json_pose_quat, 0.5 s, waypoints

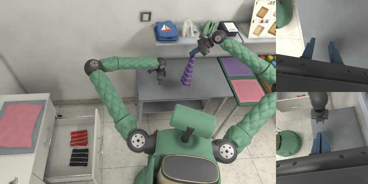R 707 -56 1162, -2 67 -74, 97 19 15, 2. L 686 130 852, 0 -9 -100, 100 0 0, 36. Base. Camera -419 222 2120, 61 5 -79, 12 -99 3
{"right": {"position": [0.707, -0.056, 1.162], "rotation": [0.228, -0.572, -0.738, -0.277], "gripper": 0.002}, "left": {"position": [0.686, 0.130, 0.852], "rotation": [0.030, 0.705, 0.707, -0.033], "gripper": 0.036}, "base": [0.000, 0.000, 0.000]}

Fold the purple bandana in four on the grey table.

{"right": {"position": [0.705, -0.049, 1.174], "rotation": [0.230, -0.572, -0.737, -0.278], "gripper": 0.003}, "left": {"position": [0.686, 0.129, 0.853], "rotation": [0.033, 0.704, 0.709, -0.031]}, "base": [0.000, 0.000, -0.001]}
